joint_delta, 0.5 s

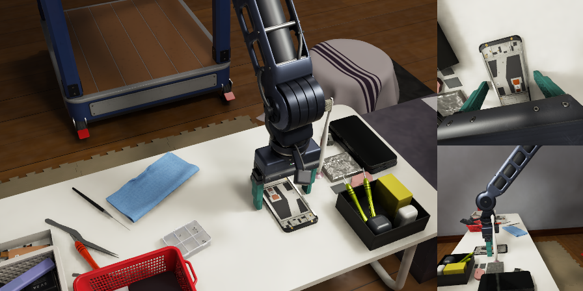R joints -12 102 -8 37 12 42 5, 1017 57 13, 0 0 -100, -1 -100 0, 96. Camera 1554 -300 716, -68 28 -67, 39 92 -1

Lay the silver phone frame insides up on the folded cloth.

R500501500499500501500462
